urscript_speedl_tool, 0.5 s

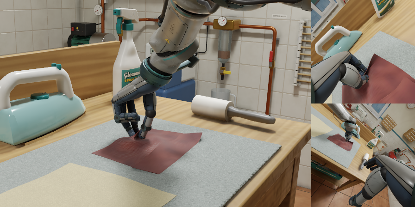R 399 78 764, 0 100 0, -78 0 62, 93, tips 15 -10 122, 21 103 119, 4 105 123, -13 105 119, -28 101 98. L -30 291 833, 6 100 -5, 83 -8 -56, 5, tips 15 -38 122, 24 -60 122, 6 -57 123, -8 -31 78, -18 -32 71. Camera 1197, 1 26 96, 100 -2 0

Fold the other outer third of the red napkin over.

speedl(in_tool([0.000, 0.000, 0.000, 0.00, 0.00, 0.00]), a=5) # right
rq_move(0) # right
set_thumb([0.000, 0.000, 0.000]) # right
set_index([0.000, 0.000, 0.000]) # right
set_middle([0.000, 0.000, 0.000]) # right
set_ring([0.000, 0.000, 0.000]) # right
set_little([0.000, 0.000, 0.000]) # right
speedl(in_tool([0.001, 0.010, -0.035, 0.06, -0.23, -0.02]), a=5) # left
rq_move(254) # left
set_thumb([0.000, -0.013, -0.001]) # left
set_index([0.000, 0.004, -0.001]) # left
set_middle([0.000, 0.014, -0.001]) # left
set_ring([0.000, 0.000, 0.000]) # left
set_little([0.000, 0.000, 0.000]) # left
